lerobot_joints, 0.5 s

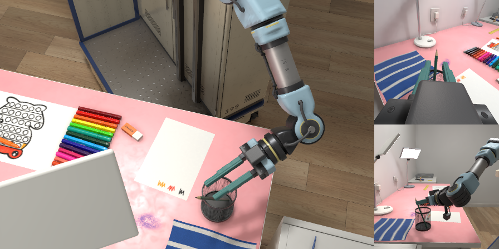R joints -7 81 -10 47 -63 77 125, 869 -321 135, -1 -94 -33, -100 1 0, 26. Torso joints 695. Camera 1175 -564 1039, -45 26 -85, 50 87 0
{"j1.pos": -7.0, "j2.pos": 80.7, "j3.pos": -10.2, "j4.pos": 47.1, "j5.pos": -62.7, "j6.pos": 76.9, "j7.pos": 124.9, "grip.pos": 32, "t1.pos": 694.6}

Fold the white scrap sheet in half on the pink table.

{"j1.pos": -7.0, "j2.pos": 80.5, "j3.pos": -10.2, "j4.pos": 47.2, "j5.pos": -62.7, "j6.pos": 76.9, "j7.pos": 124.8, "grip.pos": 32, "t1.pos": 694.6}
